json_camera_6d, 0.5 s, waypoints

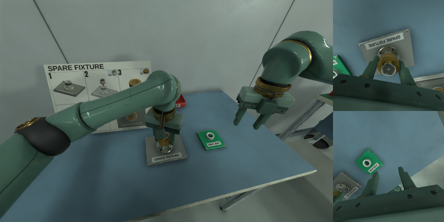R 271 42 375, 0 77 63, 96 19 -23, 50. L -7 104 412, 0 77 64, -95 -20 24, 49. Base. Camera 403, 0 -77 -64
{"right": {"position": [0.271, 0.042, 0.375], "rotation": [0.297, -0.606, 0.738, 0.955, 0.188, -0.229], "gripper": 0.050}, "left": {"position": [-0.007, 0.104, 0.412], "rotation": [-0.311, 0.606, -0.732, -0.951, -0.197, 0.240], "gripper": 0.049}, "base": [0.000, 0.000, 0.000]}

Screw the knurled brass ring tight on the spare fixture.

{"right": {"position": [0.270, 0.042, 0.375], "rotation": [0.290, -0.608, 0.739, 0.957, 0.183, -0.225], "gripper": 0.050}, "left": {"position": [-0.007, 0.103, 0.411], "rotation": [-0.967, 0.163, -0.196, -0.255, -0.614, 0.747], "gripper": 0.063}, "base": [0.000, 0.000, 0.000]}
